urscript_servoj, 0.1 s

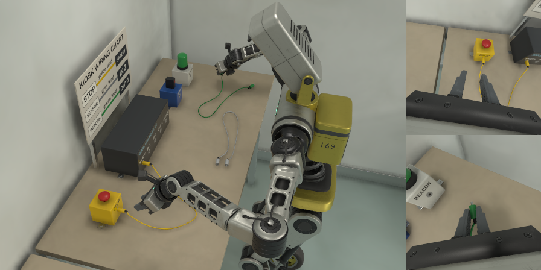R joints 90 86 -117 91 -136 46 80, 439 -609 78, 44 -47 -77, -73 -69 0, 13. L joints 74 92 -77 120 -106 48 24, 461 378 214, 66 -12 -75, -18 -98 0, 30. Torso joints 425. Base. Camera 58 1185 1268, 19 -73 -66, -97 -26 1
servoj([1.5736, 1.4933, -2.0472, 1.5916, -2.3713, 0.7997, 1.3949]) # right
rq_move(225) # right
servoj([1.2988, 1.6016, -1.3381, 2.0874, -1.8537, 0.8442, 0.4133]) # left
rq_move(184) # left
set_torso([0.425])
set_base([0.000, 0.000, 0.0000])

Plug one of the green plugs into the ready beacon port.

servoj([1.5624, 1.4812, -2.0410, 1.5157, -2.2221, 0.6048, 1.0690]) # right
rq_move(255) # right
set_base([0.000, 0.000, -0.0001])
